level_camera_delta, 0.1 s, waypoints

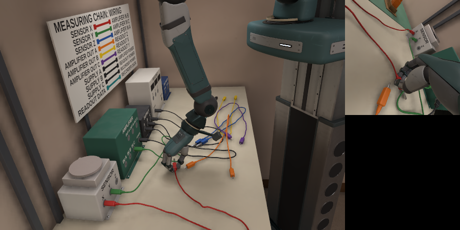R -40 551 728, -11 98 18, -88 -1 -48, 6, tips 20 39 123, 23 62 124, 9 58 125. Base. Camera 567, -4 44 90, 100 9 0

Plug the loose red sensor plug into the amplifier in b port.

R500500500501499499494t500515494i499493498m498491497 B500500499
